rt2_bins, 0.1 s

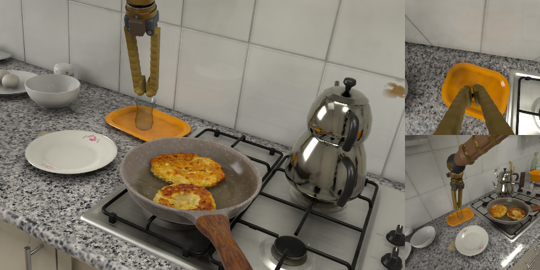R 975 -483 1024, 30 -16 -94, -46 -89 1, 4. Camera -90 -250 1444, 84 -32 -45, -30 -95 11

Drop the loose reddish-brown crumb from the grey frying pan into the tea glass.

0 128 128 127 128 128 128 248
